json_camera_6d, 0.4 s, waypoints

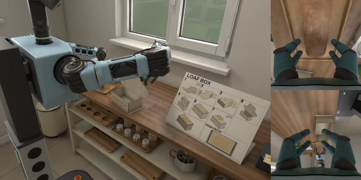R 66 -53 1152, -24 69 68, -77 30 -57, 28, tips 18 -22 131, 19 22 131, -19 22 131, -19 -22 131. L -230 -52 1477, -2 88 48, 50 -41 76, 78, tips 19 47 131, 19 -47 131, -19 -47 131, -19 47 131. Base. Camera 718, 2 -87 -48
{"right": {"position": [0.066, -0.053, 1.152], "rotation": [0.594, 0.659, -0.461, -0.769, 0.298, -0.566], "gripper": 0.028, "thumb": [0.018, -0.022, 0.131], "index": [0.019, 0.022, 0.131], "middle": [-0.019, 0.022, 0.131], "ring": [-0.019, -0.022, 0.131]}, "left": {"position": [-0.230, -0.052, 1.477], "rotation": [-0.865, -0.256, 0.431, 0.501, -0.408, 0.764], "gripper": 0.078, "thumb": [0.019, 0.047, 0.131], "index": [0.019, -0.047, 0.131], "middle": [-0.019, -0.047, 0.131], "ring": [-0.019, 0.047, 0.131]}, "base": [0.000, 0.000, 0.000]}

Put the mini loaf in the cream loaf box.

{"right": {"position": [0.066, -0.053, 1.151], "rotation": [0.597, 0.657, -0.460, -0.768, 0.301, -0.566], "gripper": 0.029, "thumb": [0.018, -0.022, 0.131], "index": [0.019, 0.023, 0.131], "middle": [-0.019, 0.022, 0.131], "ring": [-0.019, -0.021, 0.131]}, "left": {"position": [-0.230, -0.050, 1.478], "rotation": [-0.866, -0.255, 0.431, 0.501, -0.410, 0.762], "gripper": 0.078, "thumb": [0.019, 0.047, 0.131], "index": [0.019, -0.048, 0.131], "middle": [-0.019, -0.048, 0.131], "ring": [-0.019, 0.048, 0.131]}, "base": [0.000, 0.000, 0.000]}
